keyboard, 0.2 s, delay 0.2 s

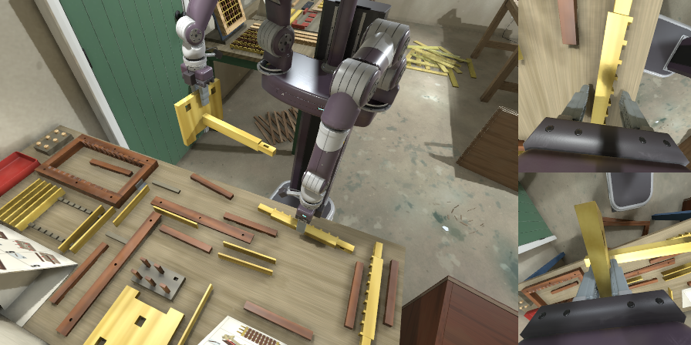R -188 529 798, 0 100 0, 83 1 -56, 22. L 169 796 479, 0 100 1, 48 -1 88, 56. Base. Camera 845, 1 75 66, 100 -2 0

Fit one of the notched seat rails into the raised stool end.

R> x22 L> f11
